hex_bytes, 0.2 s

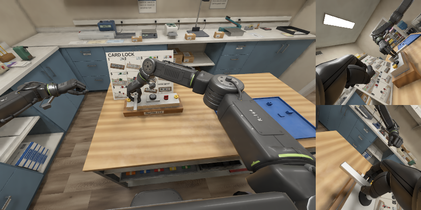R -121 422 424, -2 100 0, -99 -2 -12, 13, tips 13 26 104, 20 51 105, 5 51 106, -9 36 47, -18 35 43. L -364 382 434, 59 73 34, -67 68 -30, 0, tips 29 -54 85, 17 -35 54, 4 -34 54, -8 -32 49, -19 -32 46. Base. Head -5 48. Camera 552, 0 75 67, 100 0 0

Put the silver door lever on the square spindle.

7FE7F483A800800800FE7800800800800800800800800800800800800800800800800800800800800800FFF800800800800800800800800800800800800800800800800800800800800
